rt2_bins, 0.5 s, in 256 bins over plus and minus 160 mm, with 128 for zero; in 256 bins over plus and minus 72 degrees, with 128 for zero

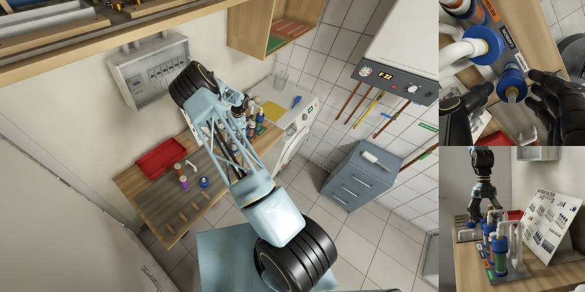R 774 -60 151, 0 0 -100, -100 -2 0, 70, tips 0 -46 176, 30 38 177, 0 47 178, -30 38 178. Camera 14 189 1045, 61 -12 -78, -19 -98 0

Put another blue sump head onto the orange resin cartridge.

0 128 128 141 128 128 128 136 128 132 128 128 129 129 128 124 128 128 128 128
